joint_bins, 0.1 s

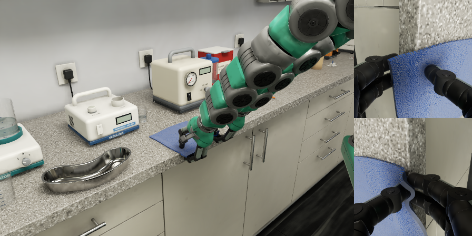R joints -27 8 -16 27 -6 11 -101, 593 -10 14, 49 -29 -82, -71 42 -57, 0, tips 0 -10 146, 12 2 147, -12 3 147. L joints -6 8 7 29 30 4 117, 666 104 6, 49 -30 -82, 70 -42 57, 26, tips 0 21 146, 12 -21 147, -12 -23 147. Camera 426 856 473, 31 -86 -41, -94 -33 -2

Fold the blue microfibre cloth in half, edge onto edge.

128 128 128 128 128 128 128 0 128 128 128 128 128 128 128 128 128 129 128 128 128 128 128 128 33 128 127 128 128 129 128 128 129 128
